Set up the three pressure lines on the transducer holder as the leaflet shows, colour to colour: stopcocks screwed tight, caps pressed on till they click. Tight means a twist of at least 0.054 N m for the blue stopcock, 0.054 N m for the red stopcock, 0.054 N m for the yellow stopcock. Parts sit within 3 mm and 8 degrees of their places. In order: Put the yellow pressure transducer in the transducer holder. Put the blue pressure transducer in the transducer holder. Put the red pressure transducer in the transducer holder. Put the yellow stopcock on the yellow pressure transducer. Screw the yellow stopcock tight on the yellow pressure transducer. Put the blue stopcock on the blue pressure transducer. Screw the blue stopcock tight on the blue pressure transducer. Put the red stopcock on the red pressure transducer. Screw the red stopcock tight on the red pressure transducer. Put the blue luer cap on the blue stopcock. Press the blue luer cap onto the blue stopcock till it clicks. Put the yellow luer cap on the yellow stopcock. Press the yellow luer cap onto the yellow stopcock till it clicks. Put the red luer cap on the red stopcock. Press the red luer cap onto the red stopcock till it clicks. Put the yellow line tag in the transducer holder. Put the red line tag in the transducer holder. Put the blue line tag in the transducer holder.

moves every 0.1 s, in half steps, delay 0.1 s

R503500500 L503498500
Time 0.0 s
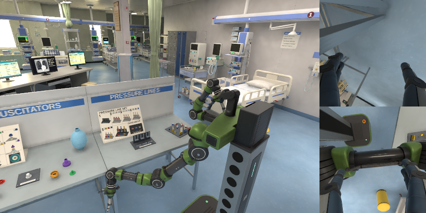C523 R620645572500600500436500577126t500425646i512574647m488574647e589669610 L402792479452588503556533424126t500575645i512426647m488426647e504732476

L501496488500498500500
L499496467500494500500
L499496431500488500500i500501500m500501500
L501496391500480500500
L506496348500474500500
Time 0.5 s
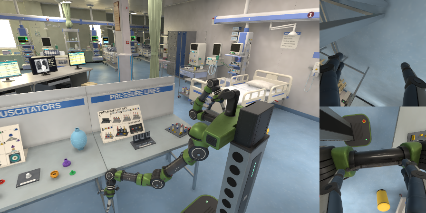C523 R620645572500600500436500577126t500425646i512574647m488574647e588669610 L402792475452588502558533425126t500575645i512426647m488426647e504732475

L514494309500466500500
L522494294499462502500
L532496293499462502500
L539498315499466502500
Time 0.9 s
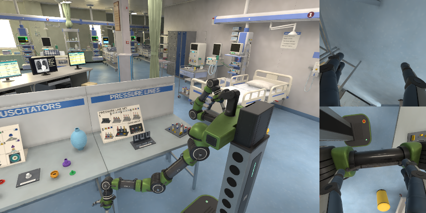C523 R620645572500600500436500577126t500425646i512574647m488574647e588669610 L403791449453588495569533435126t500575645i512427647m488427647e504732465

L538496341500472500500
L532496381500478500500
L524496417500484500500
L516498450
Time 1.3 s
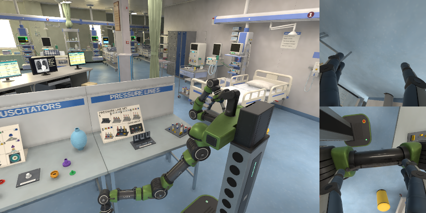C523 R620645572500600500436500577126t500425646i512574647m488574647e589669610 L408791423454588488578534447126t500575645i512427647m488427647e505733455

hold
hold
hold
hold
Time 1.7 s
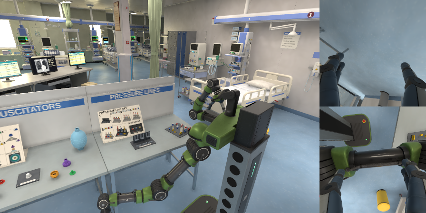C523 R620645572500600500436500577126t500425646i512574647m488574647e589669610 L410791417454588486580534451126t500575645i512427647m488427647e506732453

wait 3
L503496500
hold
hold
L502496501
hold
L502496501
hold
hold
R504496501 L503494500
R504490501e500492500 L503488500e499490502
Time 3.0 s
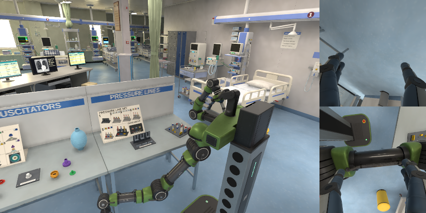C523 R620645572500600500436500577126t500425646i512574647m488574647e589669610 L410791417454588486580534451126t500575645i512427647m488427647e506732453

R503480500e500482500 L503480500e499480502
R503472500e498474499 L503470500e497468500
R503464500e498466499 L503462500e497460500
R503454500e498458499 L502452501e497452500
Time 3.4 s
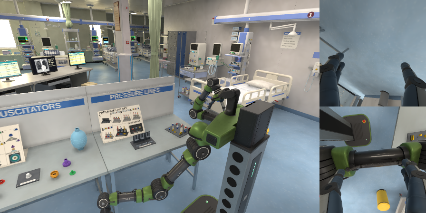C523 R620643572500600500436500577126t500425646i512574647m488574647e589667610 L410789417454588486580534451126t500575645i512427647m488427647e506730453

R503446500e500448500 L502444501e497446500
R503438500e500440500 L502434501e497442500
R506430499e500432500 L501426498e497440500
R506430499e500432500 L501428498e497440500
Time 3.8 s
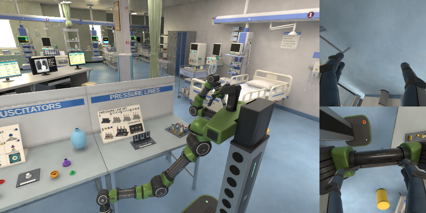C523 R620635572500600500436500577126t500425646i512574647m488574647e589659610 L410781417454588486580534451126t500575645i512427647m488427647e506723453

R504436501e500438500 L501434498e497440500
R503438500e498440499 L503436500e499440502
R503440500e498442499 L502438501e499440502
R503440500e498442499 L502438501e499440502
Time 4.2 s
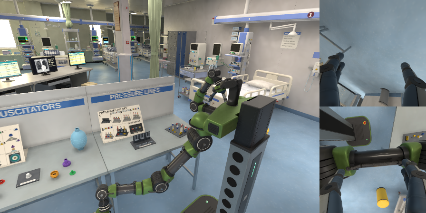C523 R620625572500600500436500577126t500425646i512574647m488574647e589649611 L410771416454588486580534451126t500575645i512427647m488427647e506714453

R503444500e498446499 L502442501e499440502
R503442500e498444499 L503440500e499440502
R503440500e498442499 L503438500e499440502
R504440501e500442500 L503438500e499440502
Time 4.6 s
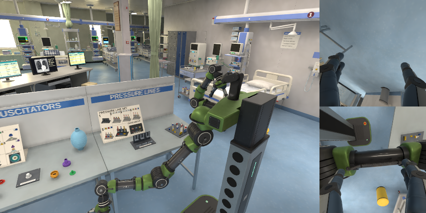C523 R620616572500600500436500577126t500425646i512574647m488574647e589640611 L410762417454588486580534451126t500575645i512427647m488427647e506705453

R504442501e500444500 L503440500e497440500
R504440501e500444500 L503438500e497440500
R503442500e498444499 L503438500e497440500
R503442500e498444499 L503438500e497440500
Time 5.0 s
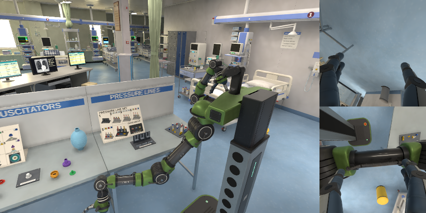C523 R620607572500600500436500577126t500425646i512574647m488574647e589631611 L410753417454588486580534451126t500575645i512427647m488427647e506696453

R504444498e498446499 L503440500e497440500
R504440498e498442499 L502438501e497440500
R506440499e498442499 L502438501e497440500
R504440501e498442499 L502438501e497440500
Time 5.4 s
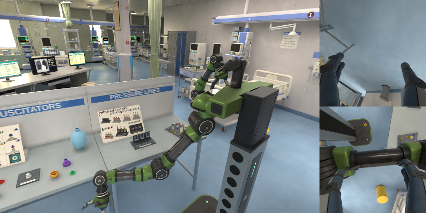C523 R620598572500600500436500577126t500425646i512574647m488574647e589622611 L410744417454588486580534451126t500575645i512427647m488427647e506687453

R504442501e500444500 L503440500e497440500
R503442500e498446499 L503442500e497440500
R503444500e498446499 L503442500e497440500
R503442500e498444499 L503438500e497440500
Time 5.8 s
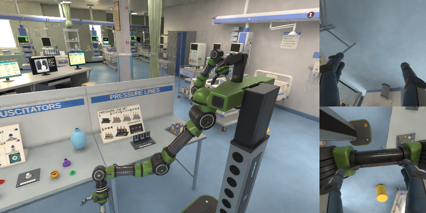C523 R620589572500600500436500577126t500425646i512574647m488574647e589613611 L410735417454588486580534451126t500575645i512427647m488427647e506678453

R504442501e498444499 L503438500e497440500
R504440501e500442500 L503436500e497440500
R506442499e500444500 L503440500e497440500
R506440499e498442499 L503440500e497440500
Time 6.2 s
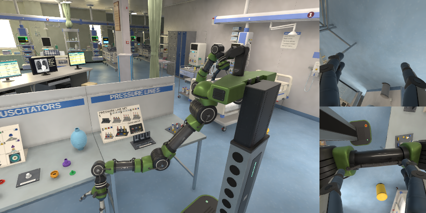C523 R620580572500600500436500577126t500425646i512574647m488574647e589604611 L410726417454588486580534451126t500575645i512427647m488427647e506669453

R504440498e498442499 L503440500e497440500
R503440500e498442499 L503438500e497440500
R503442500e498444499 L503438500e497440500
R504444501e498446499 L503440500e497440500
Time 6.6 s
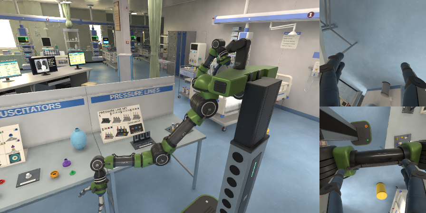C523 R620571572500600500436500577126t500425646i512574647m488574647e589595611 L410717417454588486580534451126t500575645i512427647m488427647e506660453

R504442501e498446499 L502440501e497440500
R504442501e498444499 L502440501e497440500
R504442501e498446499 L502440501e497440500
R504442498e498444499 L503438500e497440500
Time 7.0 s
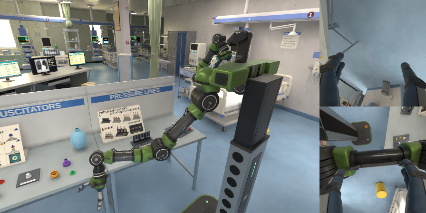C523 R620562572500600500436500577126t500425646i512574647m488574647e589586611 L410708417454588486580534451126t500575645i512427647m488427647e506652453

R504442498e498444499 L503438500e497440500
R504442498e498444499 L503440500e497440500
R504444501e498448499 L503444500e497440500
R504450501e501454498 L503450500e497440500
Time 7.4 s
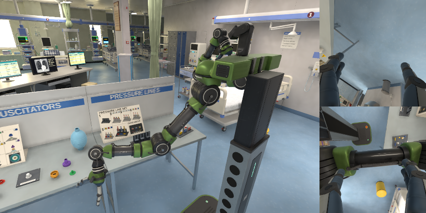C523 R620554572500600500436500577126t500425646i512574647m488574647e588577611 L410699417454588486580534451126t500575645i512427647m488427647e506643453

R504460501e501462498 L503456500e497444500
R506468499 L503466500e497456500
R506478499 L503474500e497470500
hold
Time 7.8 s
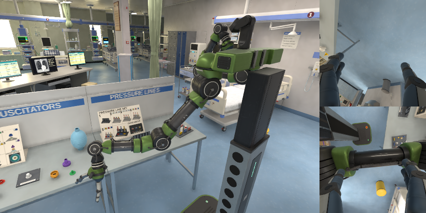C523 R620547572500600500436500577126t500425646i512574647m488574647e589571611 L410692417454588486580534451126t500575645i512427647m488427647e506634453

hold
hold
hold
R503494500 L503492500
R504480501e498484499 L503478500e497480500
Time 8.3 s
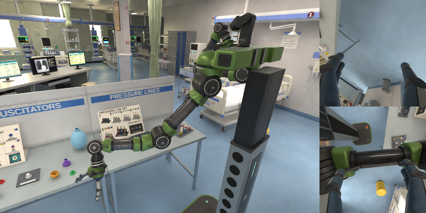C523 R620545572500600500436500577126t500425646i512574647m488574647e589569610 L410691417454588486580534451126t500575645i512427647m488427647e506633453

R504464501e498466499 L503462500e497462500
R506450499e498454499 L503448500e497448500
R506452499e498454499 L503448500e497446500
R506464499 L504460501e497460500
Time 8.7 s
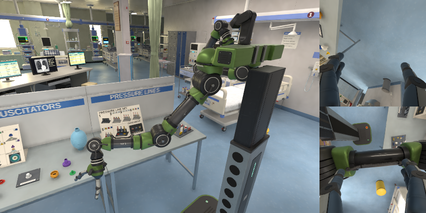C523 R620541572500600500436500577126t500425646i512574647m488574647e589565611 L410687417454588486580534451126t500575645i512427647m488427647e506629453

hold
hold
hold
hold
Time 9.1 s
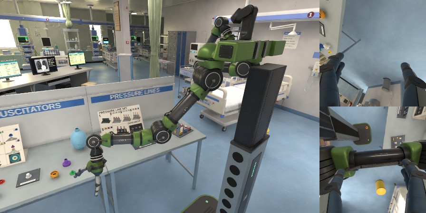C523 R620537572500600500436500577126t500425646i512574647m488574647e589561611 L410682417454588486580534451126t500575645i512427647m488427647e506624453

hold
hold
R506488499492500494500t500505500i500495500m500495500
R507476500481502485500t500509500i500494500m500494500
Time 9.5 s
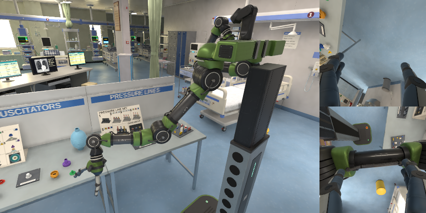C523 R620537572500600500436500577126t500425646i512573647m488573647e589560611 L410682417454588486580534451126t500575645i512427647m488427647e506624453

R508456503463502472500t500506502i500495501m500495501 L503498500
R509438504448504459500t500501500i500499500m500499500
R509418509430504444500t500503499i500496499m500496499
R509402511415506433500t500502498i500497499m500497499
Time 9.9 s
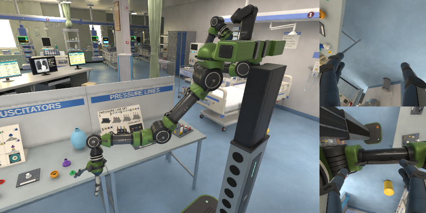C523 R621530572515597481438524575118t500432647i512568647m488568647e590563611 L410682417454588486580534451126t500575645i512427647m488427647e506624453

R502388521405506426500t500503499i500497499m500497499
R493382534400508423500t500507501i500495501m500495501
R481378552397508423500t500516502i500487502m500487502
R468378570396510422500t500499500i500499500m500499500
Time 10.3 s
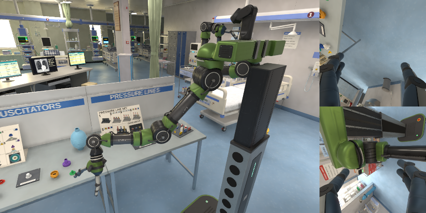C523 R621513574545565439460576552106t500438646i512562647m488562647e593574611 L410682417454588486580534451126t500575645i512427647m488427647e506624453

R456384591395510424500i500503499m500503499
R445398613393510426500t500492499
R434418637392510427500
R424438657391510429500i500502500m500502500
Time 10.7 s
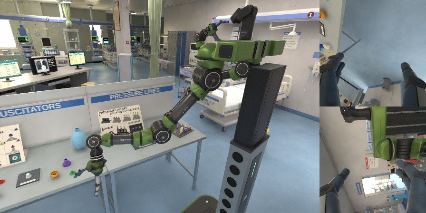C523 R615494587556504417498600503108t500436646i512562647m488562647e599588609 L410682417454588486580534451126t500575645i512427647m488427647e506624453

R416466680390510430500
R414494696389510432500
R417532710388510434500
R425564716387510435500
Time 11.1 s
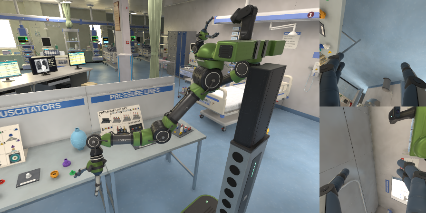C523 R601486614541440431531580449110t500436646i512563647m488563647e608604604 L410682417454588486580534451126t500575645i512427647m488427647e506624453

R432602716389510439500
R443622704395510444500
R460610655419508458500
R477580599448504473500
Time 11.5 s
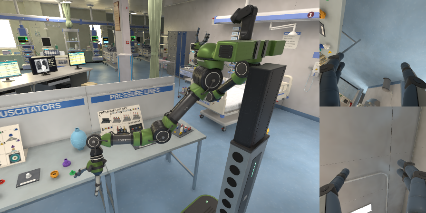C523 R589500647513404475544528415110t500436646i512563647m488563647e617619595 L410682417454588486580534451126t500575645i512427647m488427647e506624453

R491548552470502484500
R497532529481502492500
R500526522486502492500
R501524520487502494500
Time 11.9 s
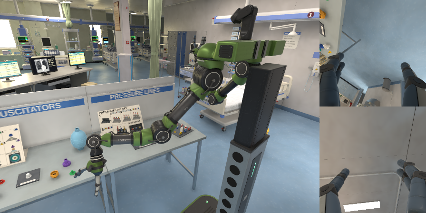C523 R586508658503400493545508411110t500436646i512563647m488563647e621624590 L410682417454588486580534451126t500575645i512427647m488427647e506624453

R501524520487500494500
R502524521489500495500
R502524521489500495500
R501522520489500495500
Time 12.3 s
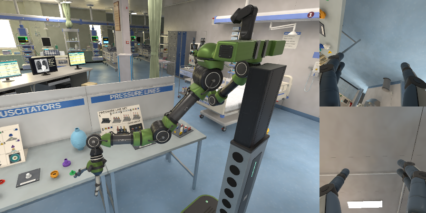C523 R586512661500400499544500410110t500436646i512563647m488563647e623626589 L410682417454588486580534451126t500575645i512427647m488427647e506624453

R499522519487502494500
R501522520486502495500
R501524520486502495500
R502524521488502496500
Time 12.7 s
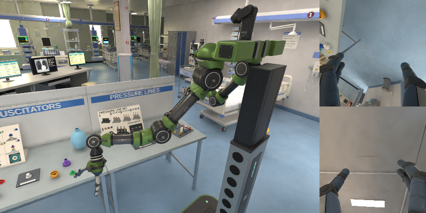C523 R585516664496400506544493410110t500436646i512563647m488563647e624627587 L410682417454588486580534451126t500575645i512427647m488427647e506624453

R501524520488502496500
R502534526485502494500
R502582550464504485500
R501642579443506473500
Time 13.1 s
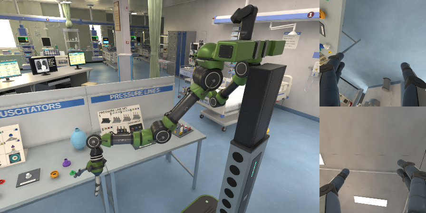C523 R584520668494401513543486411110t500436646i512563647m488563647e624628586 L410682417454588486580534451126t500575645i512427647m488427647e506624453

R503696593428512460500
R504726588425518447500
R504738571430526429500
R506740551441532410500
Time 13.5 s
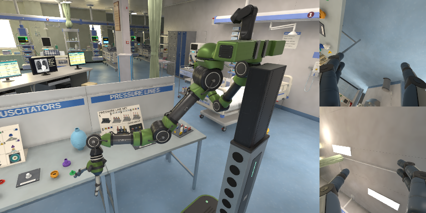C523 R583549682476415547530448420110t500436646i512563647m488563647e630634578 L410682417454588486580534451126t500575645i512427647m488427647e506624453

R511738530451530395500
R520738514459528384500
R529740503462520380500
R539744493462514380500
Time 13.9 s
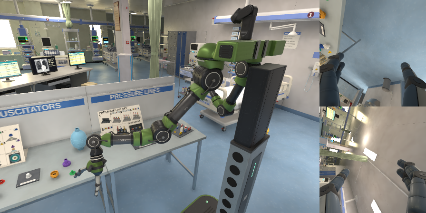C523 R584586688449452571481426436110t500436646i512563647m488563647e637640567 L410682417454588486580534451126t500575645i512427647m488427647e506624453

R550744484459508381500
R563742473458504383500
R579734457453498386500
R595726442449494391500
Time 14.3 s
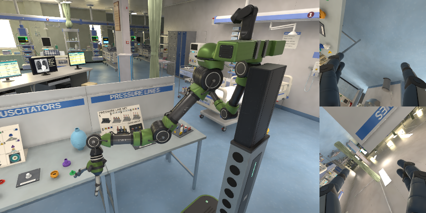C523 R590624686438505579435441452110t500436646i512563647m488563647e641642559 L410682417454588486580534451126t500575645i512427647m488427647e506624453

R607712424446492396500
R617700406441490403500
R625686387437488409500
R631676372432488416500
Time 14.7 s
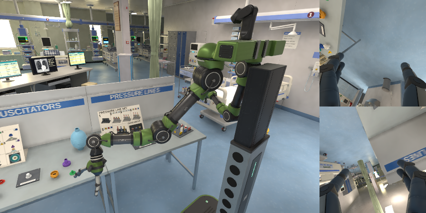C523 R606659674452557567412472461110t500436646i512563647m488563647e644644551 L410682417454588486580534451126t500575645i512427647m488427647e506624453

R632658356429490424500
R631640345428494432500
R623616337427498444500
R612596337431502456500
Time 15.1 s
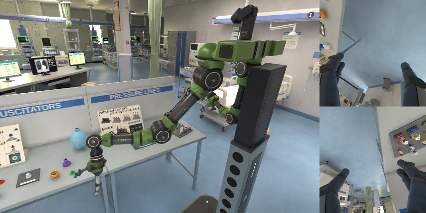C523 R627684652480590538407495462110t500436646i512563647m488563647e646645543 L410682417454588486580534451126t500575645i512427647m488427647e506624453

R587578351440506468500
R563564371452510478500
R542548405465510488500
R527532433476510493500
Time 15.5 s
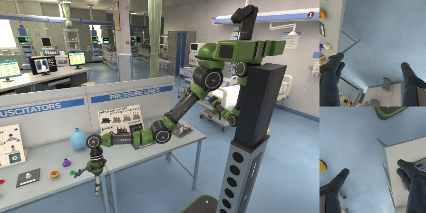C523 R640696629497600508406500466110t500436646i512563647m488563647e649645536 L410682417454588486580534451126t500575645i512427647m488427647e506624453

R515518464
hold
R505504493
R504502498498500499500
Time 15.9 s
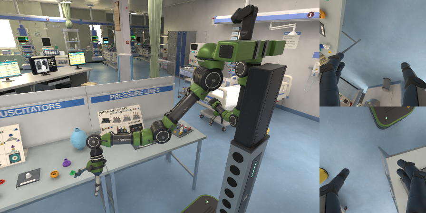C523 R643700622500600500405500469110t500436646i512563647m488563647e649645533 L410682417454588486580534451126t500575645i512427647m488427647e506624453

hold
R503500500
hold
B505504501
B512511502
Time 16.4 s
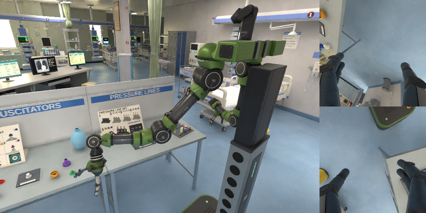C523 R643700622500600500405500469110t500436646i512563647m488563647e649645534 L410682417454588486580534451126t500575645i512427647m488427647e506624453

B522520503
B530528504
B539535505
B544540506
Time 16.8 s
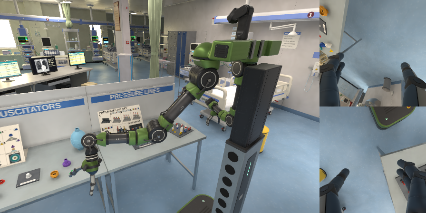C523 R633700623499600500405499468110t500436646i512563647m488563647e639645535 L402681416454587485580534451126t500575645i512427647m488427647e495624454

B548544506
B550546507
B551546507
B550545507
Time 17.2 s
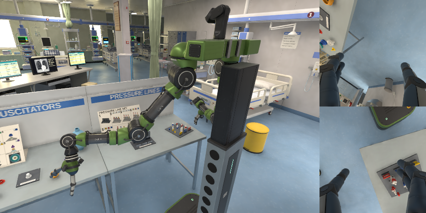C523 R603700627500600500406500467110t500436646i512563647m488563647e612645539 L376682416455588484581534453126t500575645i512427647m488427647e470624455

B547543506
B542539506
B536533505
B529525504
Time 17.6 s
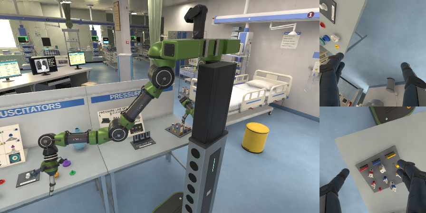C523 R574700630500600500406500465110t500436646i512563647m488563647e585645542 L351683415455588484582533454126t500575645i512427647m488427647e445624456

B520517503
B510509502
hold
hold
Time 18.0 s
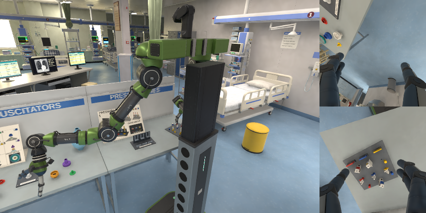C523 R561700632500600500407500464110t500436646i512563647m488563647e573645543 L339683414455588483583533455126t500575645i512427647m488427647e434624456

hold
hold
hold
E497503
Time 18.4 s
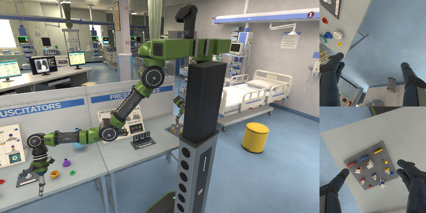C523 R562700631500600500407500464110t500436646i512563647m488563647e573645543 L341682414455588483583534455126t500575645i512427647m488427647e434624456

R503500500 L503498500 E481519
E458543
E440561
E442559
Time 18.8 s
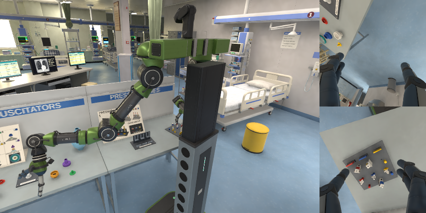C523 R561700632500600500407500464110t500436646i512563647m488563647e573645543 L340682414455588483583534455126t500575645i512427647m488427647e434624456

hold
hold
hold
hold
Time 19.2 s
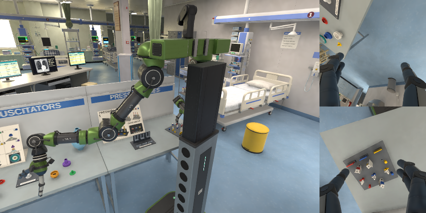C523 R562700631500600500407500464110t500436646i512563647m488563647e573645543 L340682414455588483583534455126t500575645i512427647m488427647e434624456

hold
hold
hold
R502500505506506501500
R504500510514514502500
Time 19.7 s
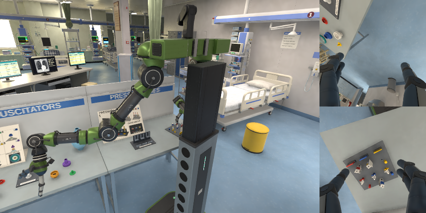C523 R562700631500600500407500464110t500436646i512563647m488563647e573645543 L340682414455588483583534455126t500575645i512427647m488427647e434624456

R506502516525536506500t500504501i500497501m500497501
R507504518535556510500t500502500i500497500m500497500
R509506519540582517500t500503500i500496500m500496500
R508508521542600524500t500506499i500493499m500493499
